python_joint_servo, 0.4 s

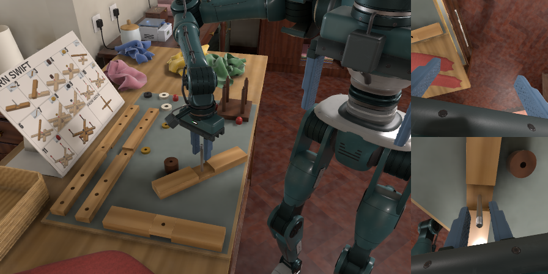R joints 70 63 -90 115 74 -78 -128, 389 -271 88, 0 0 -100, 3 -100 0, 29. L joints 118 21 -95 72 -67 102 -127, 503 97 416, 0 0 -100, 0 100 0, 110. Torso joints 480. Base. Camera 890 199 645, -59 -54 -59, -67 74 0
right.servo_j([1.228, 1.099, -1.564, 2.008, 1.296, -1.367, -2.235])
right.gripper.move(0.029)
left.servo_j([2.055, 0.360, -1.656, 1.264, -1.163, 1.788, -2.211])
left.gripper.move(0.110)
torso.move(0.480)
base.move(0.000, 0.000, 0.000)

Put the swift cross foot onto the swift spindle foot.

right.servo_j([1.247, 1.080, -1.545, 1.996, 1.319, -1.396, -2.194])
right.gripper.move(0.072)
left.servo_j([2.055, 0.361, -1.656, 1.264, -1.163, 1.788, -2.212])
